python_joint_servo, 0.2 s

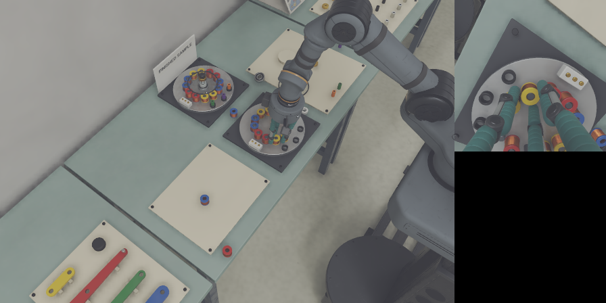R joints 24 -40 48 116 1 12 24, 550 41 901, 8 4 -100, 25 97 6, 31. Torso joints 868. Base. Camera 177 755 2035, 35 -42 -84, -79 -61 -2
arm.servo_j([0.413, -0.694, 0.844, 2.024, 0.018, 0.211, 0.419])
arm.gripper.move(0.031)
torso.move(0.868)
base.move(0.000, 0.000, 0.000)

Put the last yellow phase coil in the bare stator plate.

arm.servo_j([0.413, -0.694, 0.845, 2.024, 0.019, 0.210, 0.419])
arm.gripper.move(0.041)
